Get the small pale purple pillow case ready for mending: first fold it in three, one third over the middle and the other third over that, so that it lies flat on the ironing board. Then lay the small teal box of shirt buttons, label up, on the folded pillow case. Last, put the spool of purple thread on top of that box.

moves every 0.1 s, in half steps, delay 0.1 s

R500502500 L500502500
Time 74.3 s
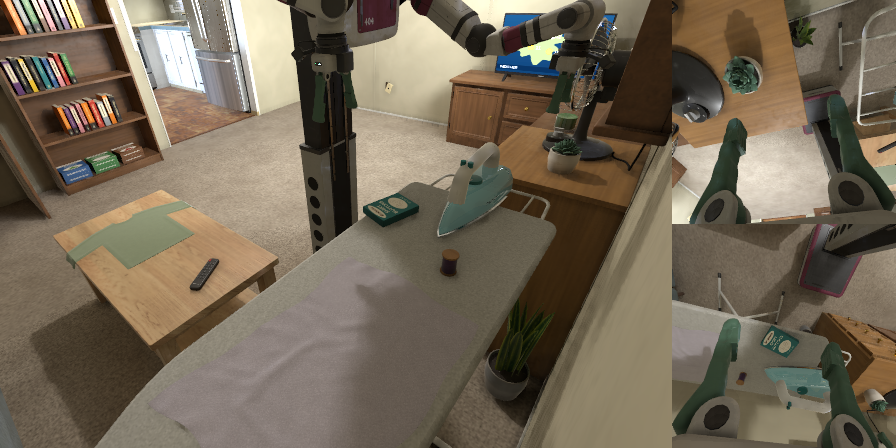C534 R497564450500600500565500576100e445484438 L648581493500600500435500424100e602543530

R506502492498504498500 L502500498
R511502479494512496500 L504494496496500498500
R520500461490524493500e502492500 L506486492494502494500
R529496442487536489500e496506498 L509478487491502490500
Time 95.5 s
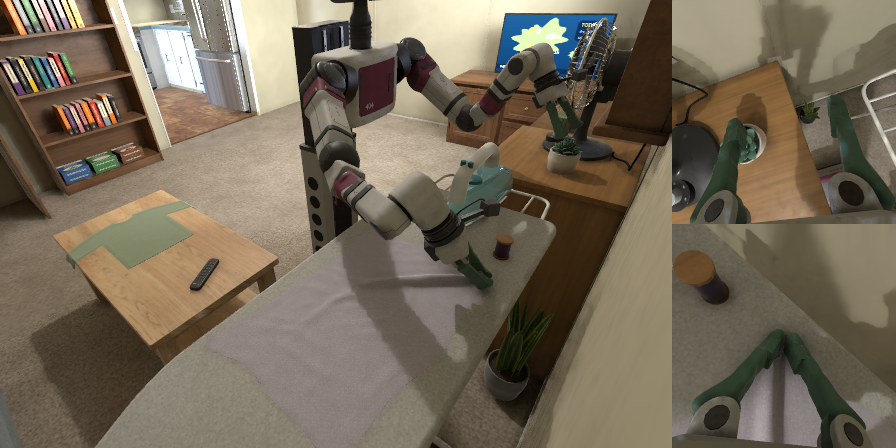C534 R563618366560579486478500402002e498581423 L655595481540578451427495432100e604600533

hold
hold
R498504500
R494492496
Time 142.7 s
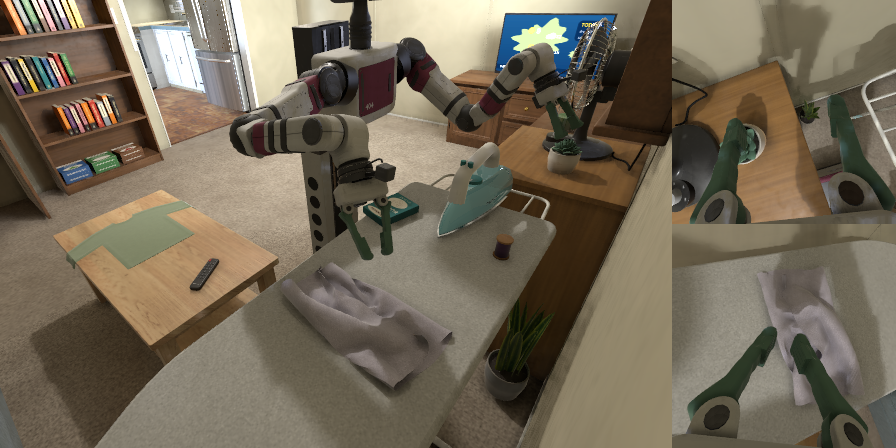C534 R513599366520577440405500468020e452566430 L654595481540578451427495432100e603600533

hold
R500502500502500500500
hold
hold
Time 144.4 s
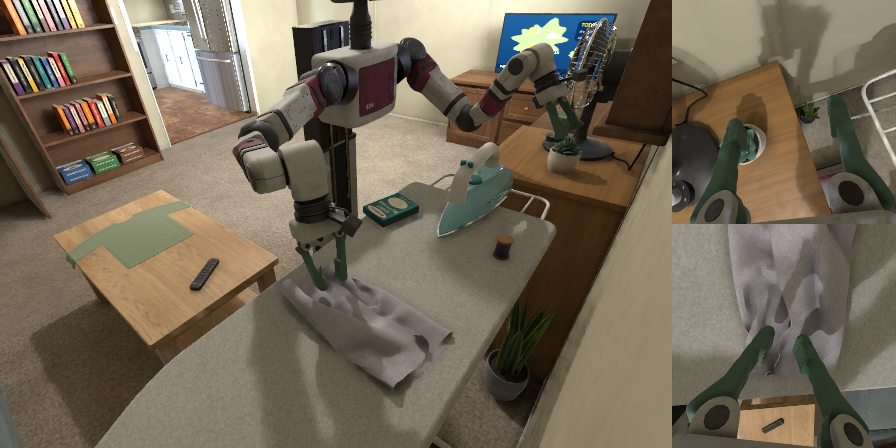C534 R492614365514597479415500447026e456570428 L655595481540578452427495432100e603600533

R506518506
R512506507
R510502505
hold
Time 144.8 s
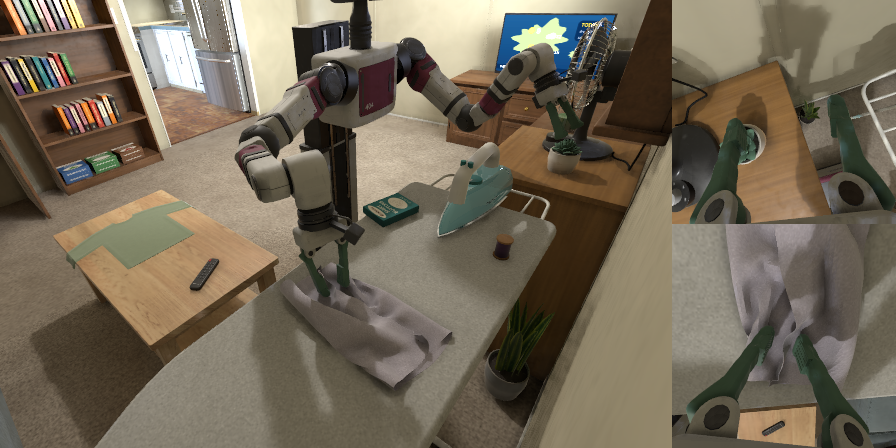C534 R494617366514597479415500447026e456572428 L655595481540578452427495432100e603600533

hold
R500500500500500500486
hold
hold
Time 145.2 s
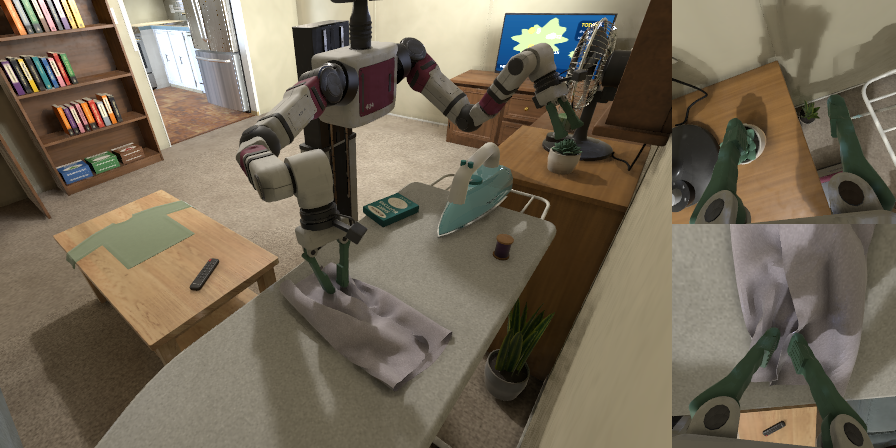C534 R494617366514597479415500447006e456572428 L655595481540578452427495432100e603600533

hold
R500500500
R502486502
R502474504
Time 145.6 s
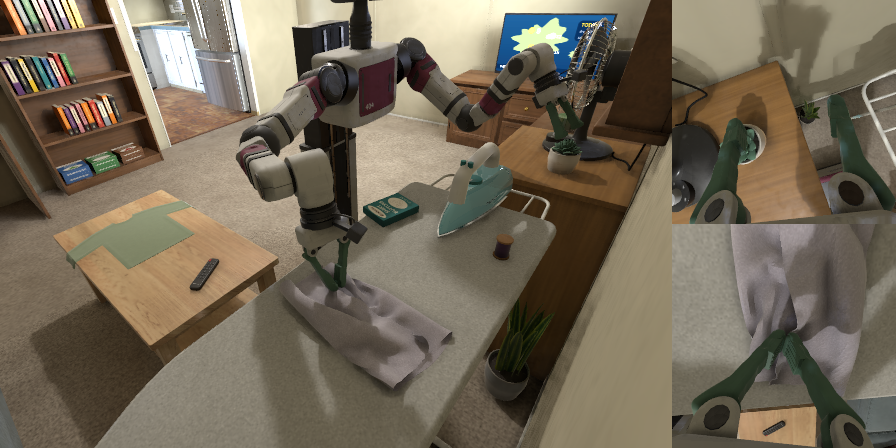C534 R494617366514597479415500447000e456572428 L655595481540578452427495432100e603600533

R502482504
hold
hold
L500502500
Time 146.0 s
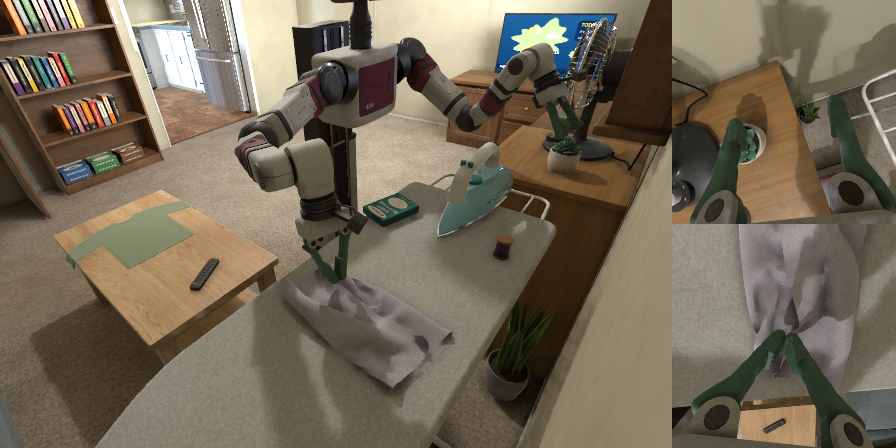C534 R495613367514597478415500447000e456570428 L655595481540578452427495432100e603600533

R500502500498504500522
R496498498494524500500
R490494497488546503500
R488494497484560503500
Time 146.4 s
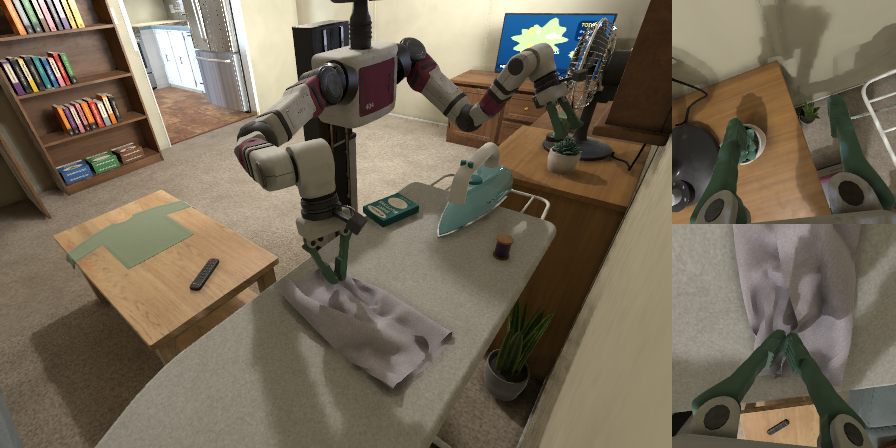C534 R494613366510596474409498458000e454569429 L655595481540578452427495432100e603600533

R486494495484568503500
R486492495484570503500
R488492495482570501500
R486492497482570501500
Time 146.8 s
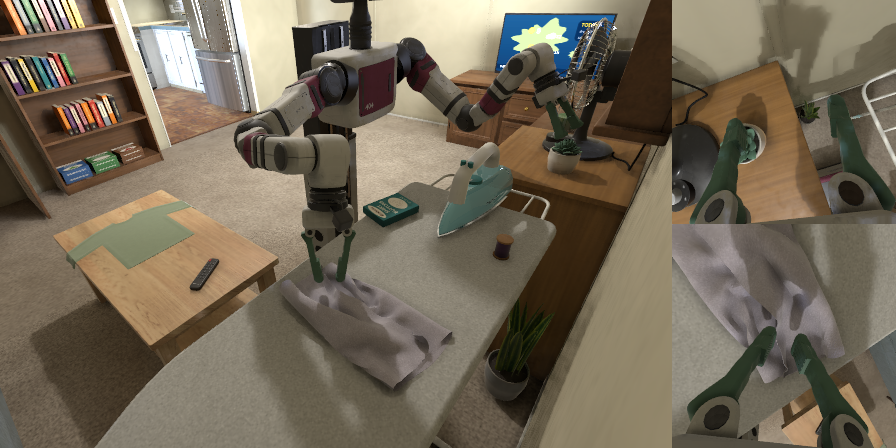C534 R491611365491592461401494509022e455569428 L655595481540578452427495432100e603600533

R486494497484570503500
R486494497484568503500
R488498499484564503500
R490510501488546503500
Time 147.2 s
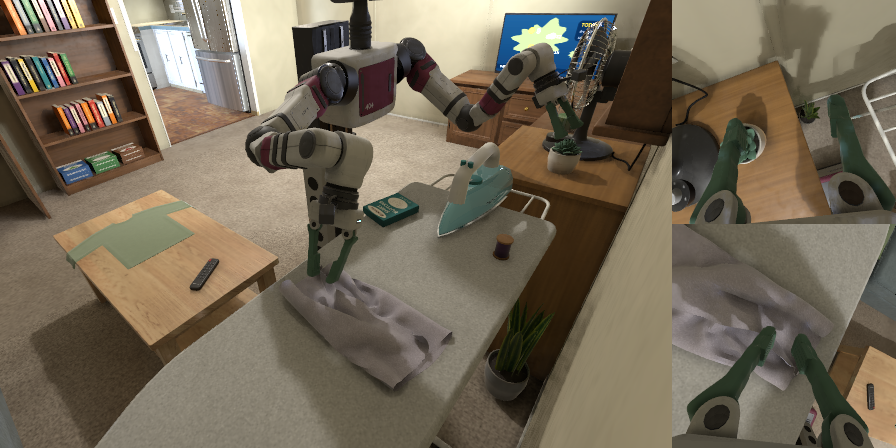C534 R488609364471587460416497554022e461572426 L655595481540578452427495432100e603600533

R494524500494524502500
R496532500498510502500
R500534500
R502532502
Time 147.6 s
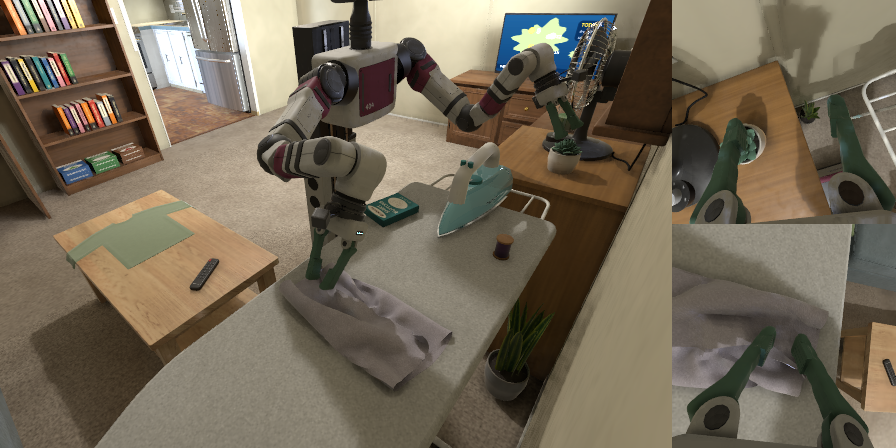C534 R487613364461584463431500572022e465577426 L655595481540578452427495432100e603600533

R502526504
R502514504
R500506502500500500490
hold
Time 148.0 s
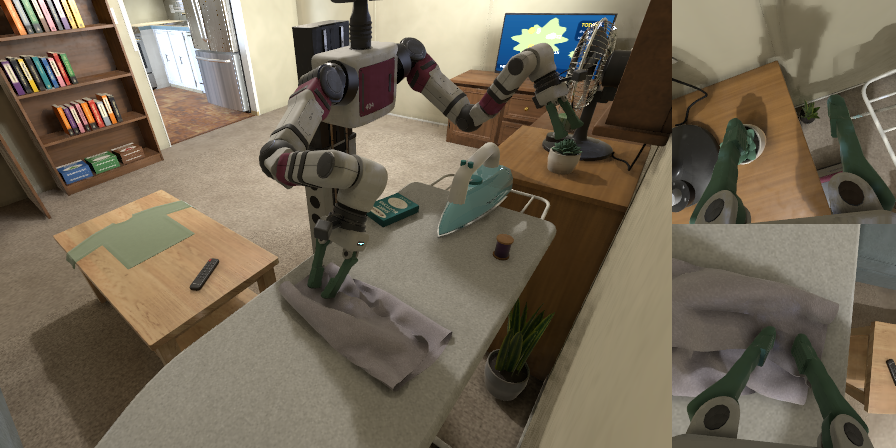C534 R487618365460584462431500572022e466580426 L655595481540578452427495432100e603600533

R500504500
hold
hold
hold
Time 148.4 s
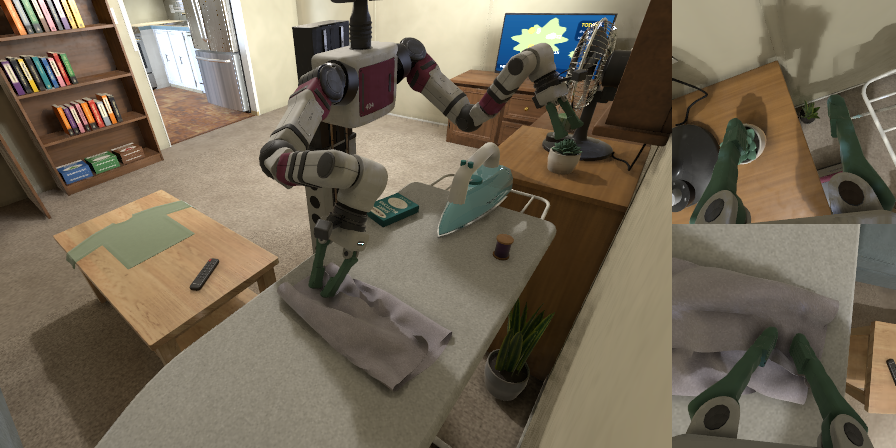C534 R487618365460584463431500572014e466580426 L655595481540578452427495432100e603600533

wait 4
R500502500500500500494
R500502500500500500494
R500504500500500500494
hold
R500502500500500500495
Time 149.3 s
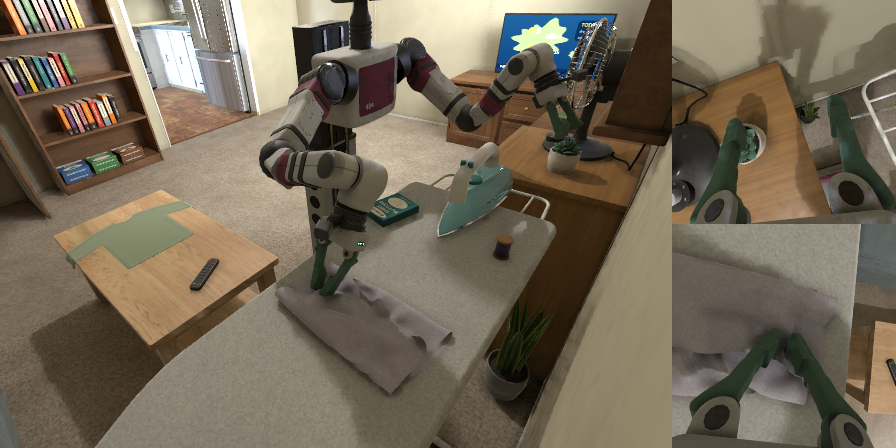C534 R487618365461584463431500572003e466580426 L655595481540578452427495432100e603600533

hold
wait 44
R500500502
R504486506
R509472510
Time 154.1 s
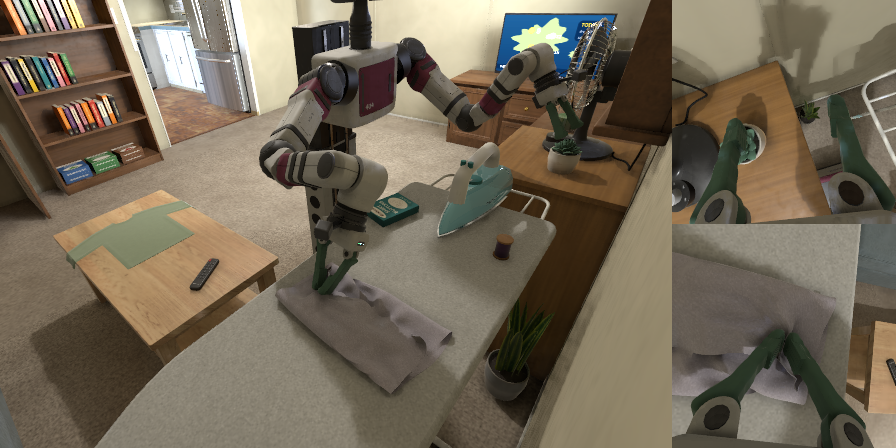C534 R487618365461584463431500572002e466580426 L655595481540578452427495432100e603600533

R506478508
hold
hold
hold
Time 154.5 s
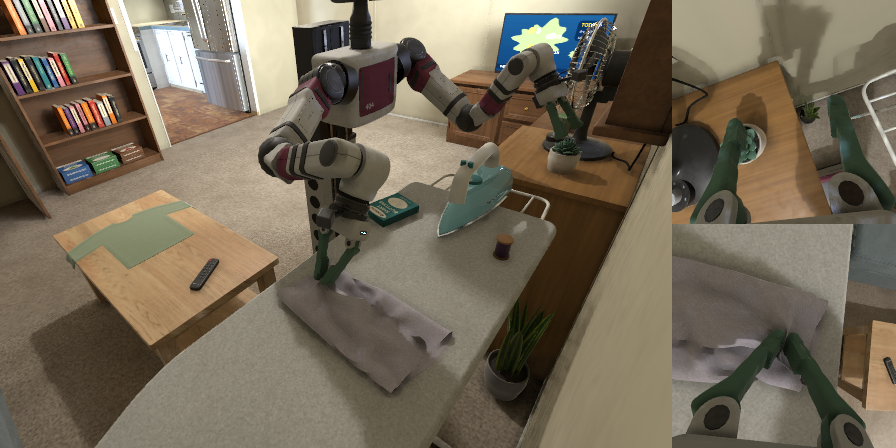C534 R488613366461584462431500572002e465578426 L655595481540578452427495432100e603600533

hold
hold
hold
hold
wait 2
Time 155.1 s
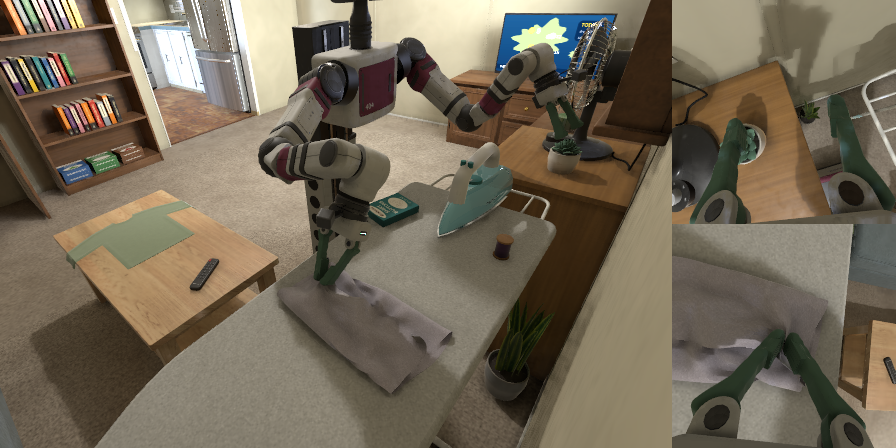C534 R488614366461584463431500572002e465578426 L655595481540578452427495432100e603600533

hold
hold
hold
hold
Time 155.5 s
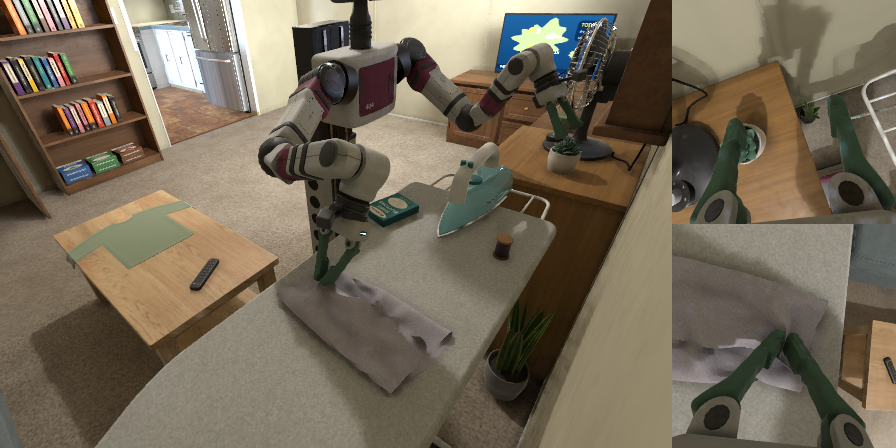C534 R488614366461584463431500572002e465578426 L655595481540578452427495432100e603600533

hold
hold
hold
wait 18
R509502510496490504500
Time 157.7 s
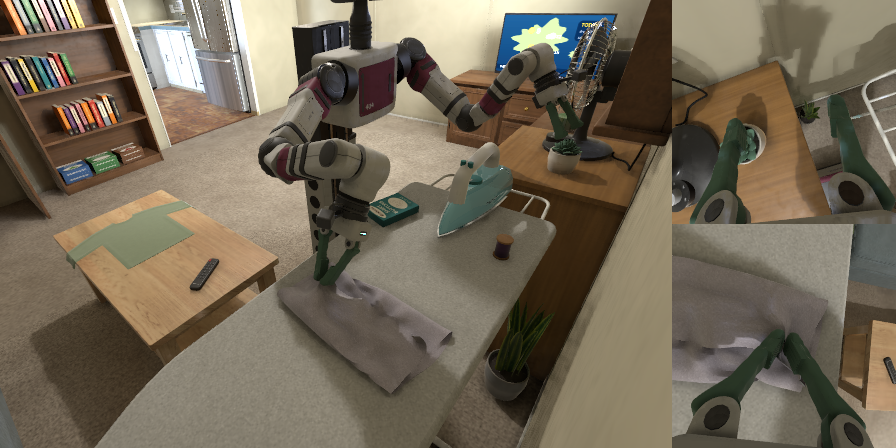C534 R488614366461584463431500572002e465578426 L655595481540578452427495432100e603600533

R517504517492482506500
R515510517494488504500
R511514513498496502518
R506512508
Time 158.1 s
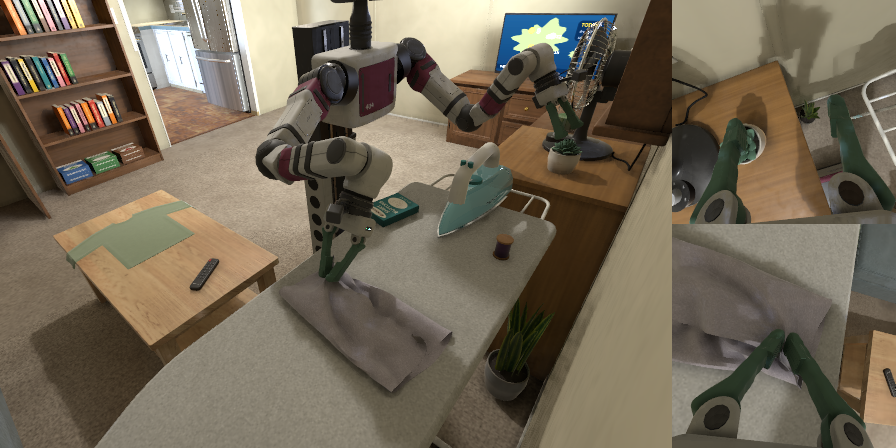C534 R491615369461581456425500566002e464581427 L655595481540578452427495432100e603600533

hold
hold
hold
hold
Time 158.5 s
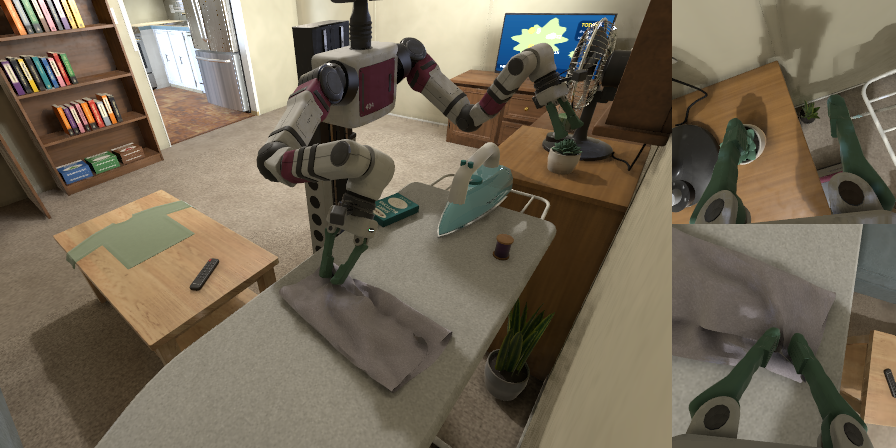C534 R492616370461581456425500566019e464581427 L655595481540578452427495432100e603600533

hold
hold
R504482506
R511460509500498500500
R520454501498492500500
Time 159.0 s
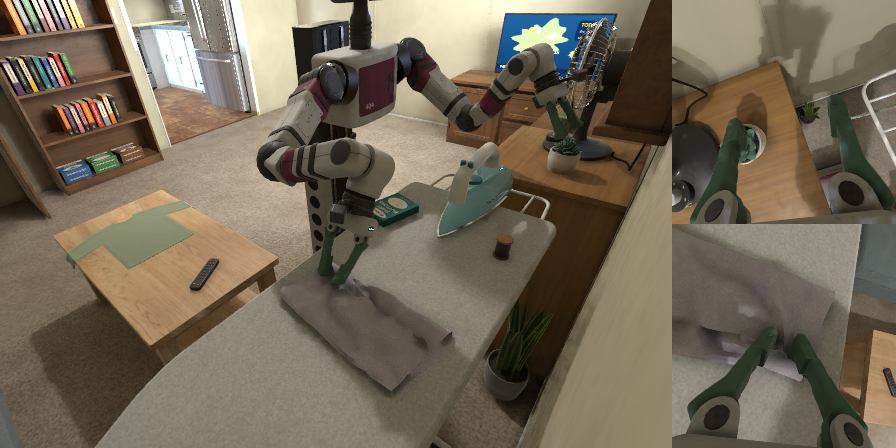C534 R492614370461581456425500566020e464580427 L655595481540578452427495432100e603600533

R529460482498482500500
R541474448496462502500
R554486415494444502500
R559492403492438500500
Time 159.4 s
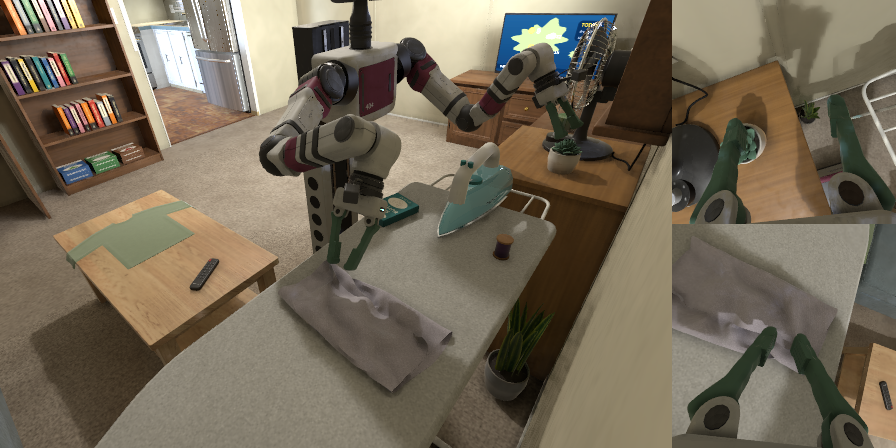C534 R499605365469580449415500552020e467577425 L655595481540578452427495432100e603600533

R561492401492436500500
R561492405490436501500
R557494411490440501500
R546500427490452501500
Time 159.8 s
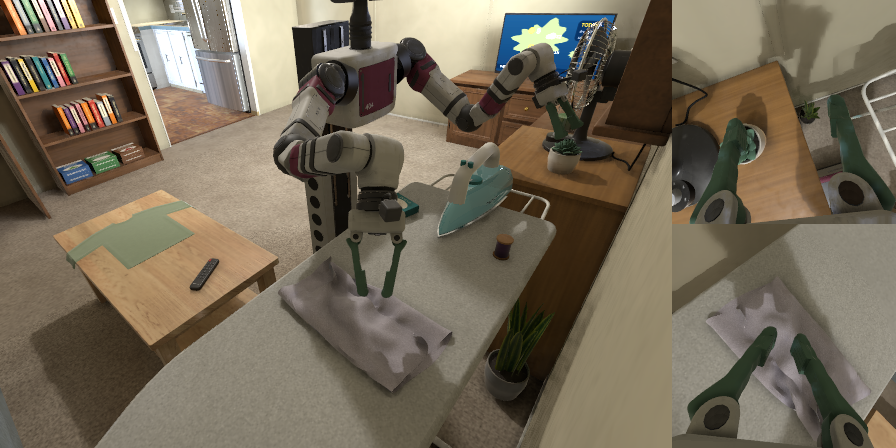C534 R514603342499577436400500502020e479574422 L655595481540578452427495432100e603600533

R535510444492466500500
R524520465496482500500
R513526483
R506518494
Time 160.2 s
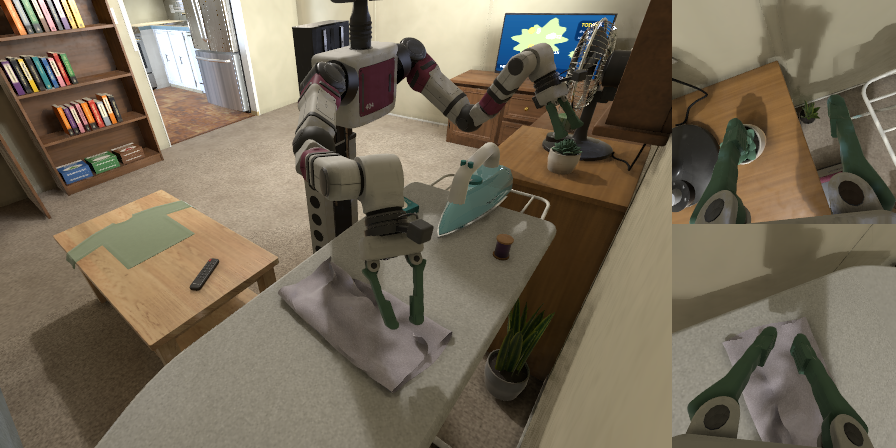C534 R520604331512575435402500481020e487571420 L655595481540578452427495432100e603600533

hold
hold
R500518500
R500534500
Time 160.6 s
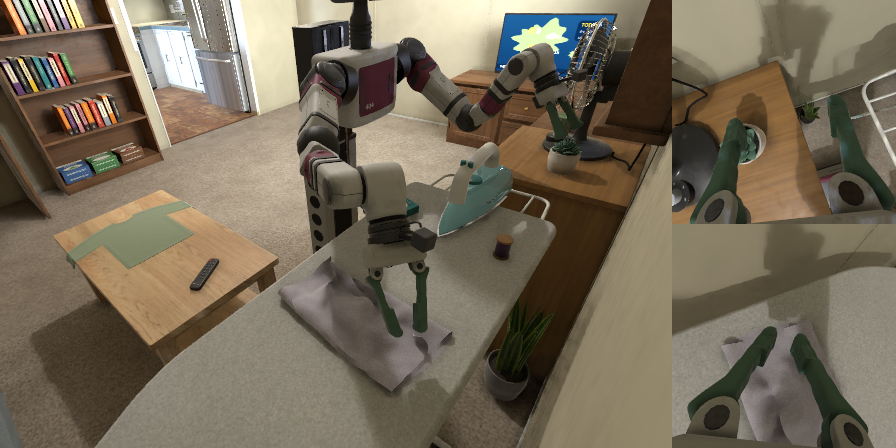C534 R521606331512575435402500481020e488571420 L655595481540578452427495432100e603600533

R500540500
R500538498
R500536500
R500530502
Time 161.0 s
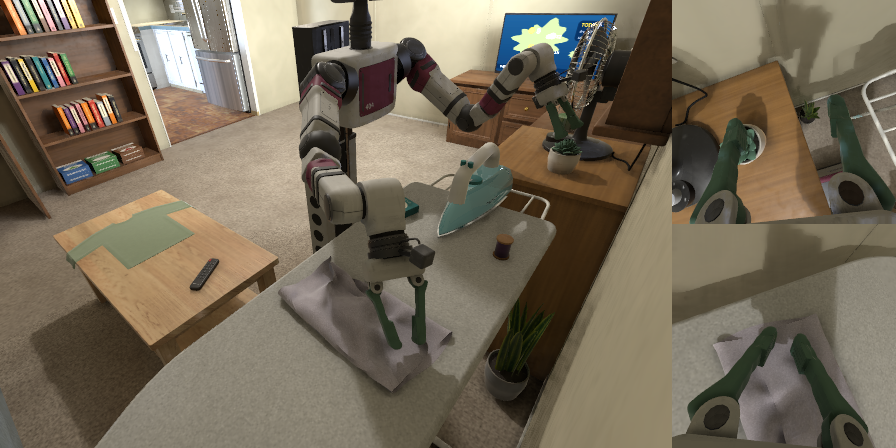C534 R521614330512575435402500481020e489574421 L655595481540578452427495432100e603600533

R500518500
R500506502
R506506508
R515506513500500500500
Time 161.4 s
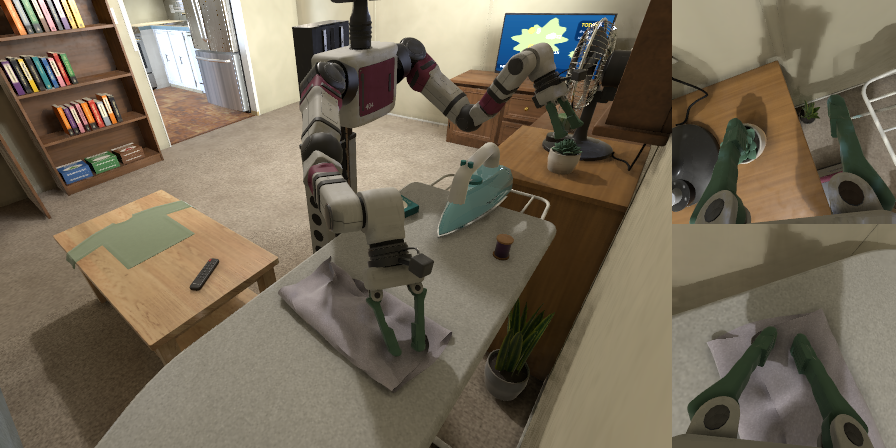C534 R521617331512574434402500481020e489576421 L655595481540578451427495432100e603600533

R519506517
R519506517
hold
R504506504
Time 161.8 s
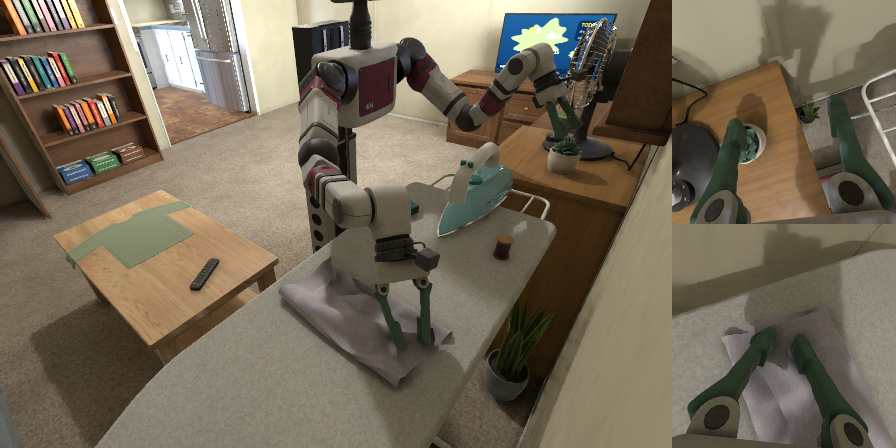C534 R524617334513574434402500481020e487579422 L654595481540578452427495432100e603600533

R506500506
R511494511
R517494517
R521498523
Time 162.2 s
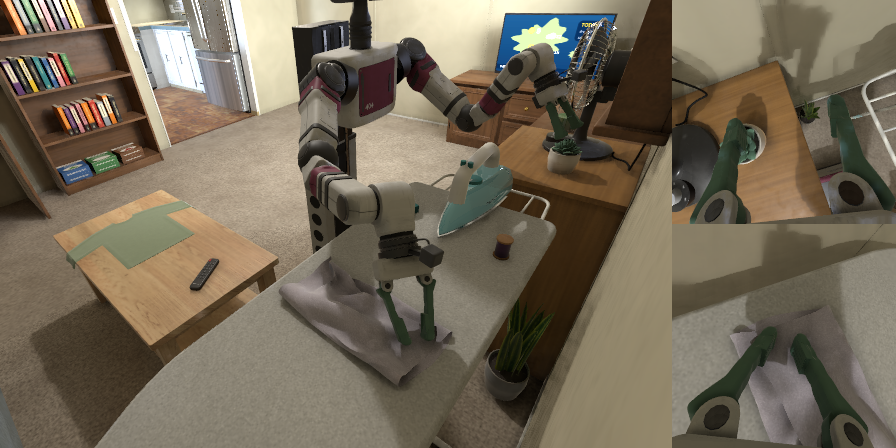C534 R526617336512574434402500481020e487580422 L655595481540578452427495432100e603600533

R523500525
R521496525
R511480521
R497464518
